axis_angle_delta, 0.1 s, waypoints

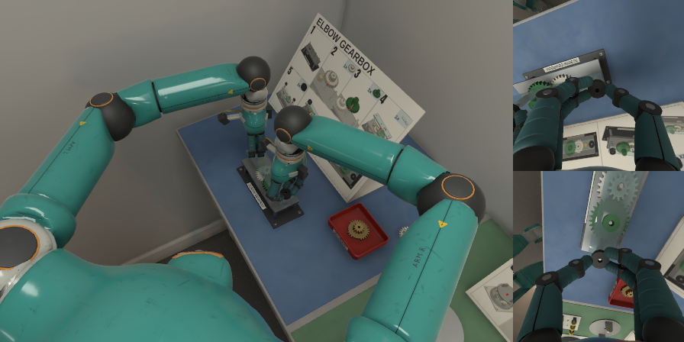R 462 -29 103, 0 1 -100, 92 -39 -1, 16, tips 0 -17 144, 12 16 145, -12 16 145. L 566 90 103, 0 1 -100, 86 50 0, 17, tips 0 17 144, 12 -16 145, -12 -18 146. Base. Camera -32 -160 895, 54 22 -81, 37 -93 -1

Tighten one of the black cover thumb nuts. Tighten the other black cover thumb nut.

right position: 0.0 0.0 0.1; rotation: -0.01 0.01 -1.00 37.9; gripper: 0.1; thumb: 0.0 2.5 -1.2; index: 0.0 -2.0 -0.8; middle: 0.0 -2.0 -0.8
left position: 0.0 -0.2 0.0; rotation: -0.02 0.01 -1.00 38.5; gripper: 0.3; thumb: 0.0 -2.6 -1.3; index: 0.0 1.8 -0.7; middle: 0.0 2.0 -0.8
base: 0.0 -0.1 0.0
